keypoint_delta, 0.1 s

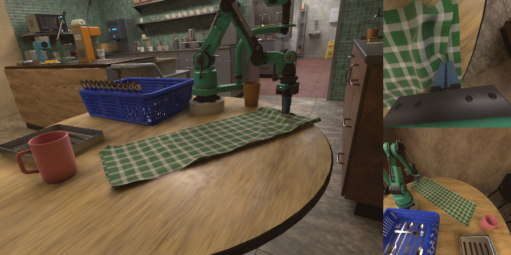R 318 255 770, 0 100 0, 87 1 50, 2. Camera 278, -3 36 93, 100 8 0

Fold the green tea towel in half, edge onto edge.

R505498496503500502496500497
